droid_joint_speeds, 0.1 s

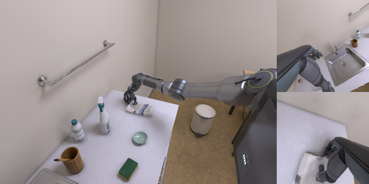R joints 42 37 36 39 -67 1, 733 -568 14, -26 23 -94, 90 -28 -32, 26, tips 19 25 128, 20 86 129, 8 52 89, -12 48 77, -26 47 69. L joints 23 135 124 119 -55 37, 443 406 612, 0 0 -100, -100 0 0, 114, tips 18 13 147, 25 -124 148, 5 -124 149, -15 -125 145, -33 -123 122. Torso joints 918. Camera 334 266 822, 30 -75 -59, -93 -37 -1

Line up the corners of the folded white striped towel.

[0.05, 0.00, -0.11, 0.01, 0.04, -0.05, 0.77, 0.000, 0.000, 0.000, 0.000, 0.000, 0.000, 0.000, 0.000, 0.000, 0.000, 0.000, 0.000, 0.008, 0.001, 0.010, 0.00, 0.00, 0.00, 0.00, 0.00, 0.00, 0.00, 0.000, 0.000, 0.000, 0.000, 0.000, 0.000, 0.000, 0.000, 0.000, 0.000, 0.000, 0.000, 0.000, 0.000, 0.000, 0.000]
